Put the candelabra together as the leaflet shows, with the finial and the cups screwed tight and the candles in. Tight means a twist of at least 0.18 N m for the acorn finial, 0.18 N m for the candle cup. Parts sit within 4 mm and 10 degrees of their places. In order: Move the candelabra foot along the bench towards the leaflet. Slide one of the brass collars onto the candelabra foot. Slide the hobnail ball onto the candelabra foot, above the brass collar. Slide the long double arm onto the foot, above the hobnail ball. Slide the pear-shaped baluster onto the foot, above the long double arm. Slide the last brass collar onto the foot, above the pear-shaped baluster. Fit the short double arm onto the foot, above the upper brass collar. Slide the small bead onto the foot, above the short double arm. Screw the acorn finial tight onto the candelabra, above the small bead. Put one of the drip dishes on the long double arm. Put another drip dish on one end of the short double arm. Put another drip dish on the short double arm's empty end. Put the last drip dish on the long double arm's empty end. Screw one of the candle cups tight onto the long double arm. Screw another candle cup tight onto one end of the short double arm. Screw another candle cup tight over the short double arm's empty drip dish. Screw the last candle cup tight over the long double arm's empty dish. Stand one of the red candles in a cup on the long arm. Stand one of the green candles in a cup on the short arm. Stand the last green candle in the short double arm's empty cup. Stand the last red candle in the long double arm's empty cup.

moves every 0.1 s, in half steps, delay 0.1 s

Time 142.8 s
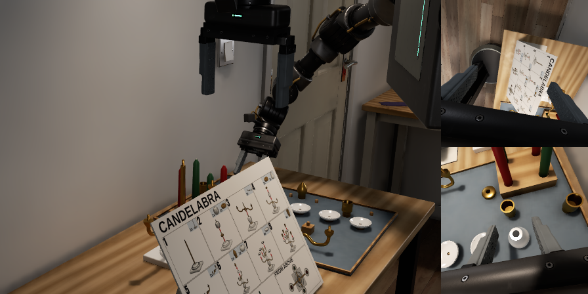C517 R519655671464571439414500551054e582553688 L507551469500600500417500555110e538468417

R500500500
R502514499
R504536499
R503556498
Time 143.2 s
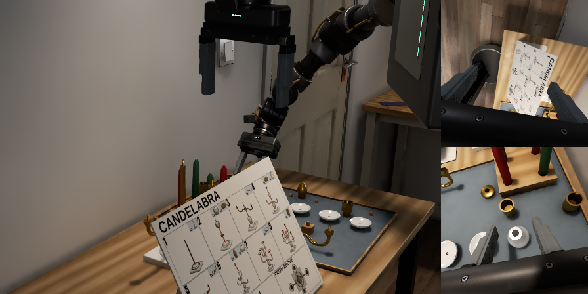C517 R520657671464571439414500551054e582554688 L507551469500600500417500555110e538468418

R503562501
R500556500
R500544500
R499528498
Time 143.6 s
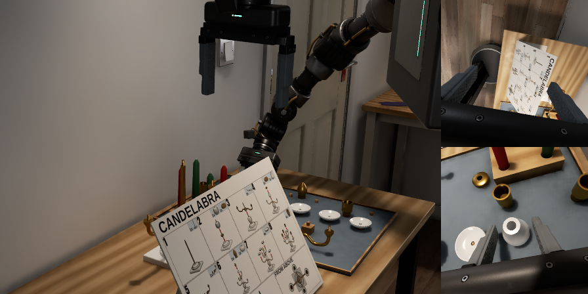C517 R520668671464571439414501551054e578564682 L507551469500600500417500555110e538468417

R501512497
hold
R500500500
hold
R500500500500500500478
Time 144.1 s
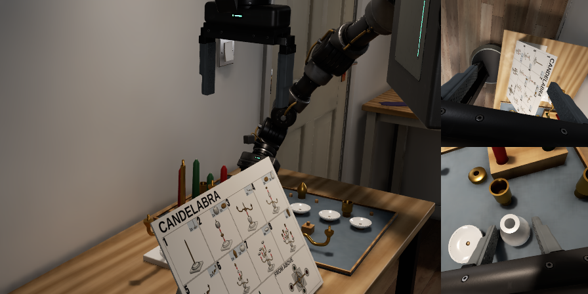C517 R520670670464571439414500551054e577567680 L507551469500600500417500555110e538468417

hold
hold
hold
hold
hold
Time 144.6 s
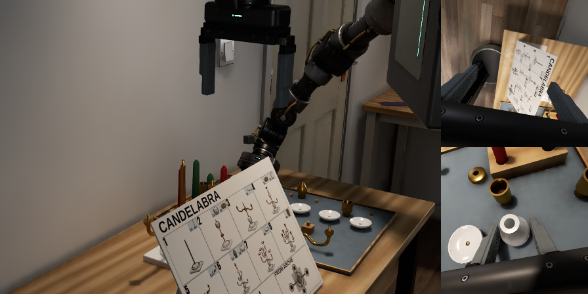C517 R520670670464571439414500551042e577567680 L507551469500600500417500555110e538468417

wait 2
R500496500
R500480500
R500462500
R498450501
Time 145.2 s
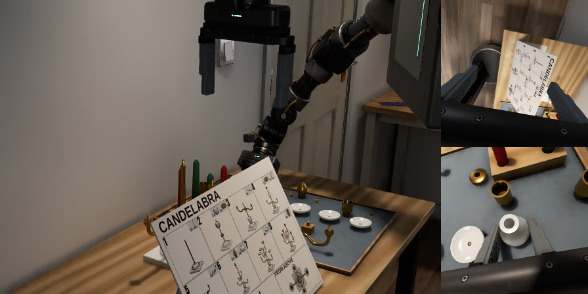C517 R520668670464571440414500551041e577566681 L507551469500600500417501555110e538468417

R499452498498500501500
R500468500
hold
hold
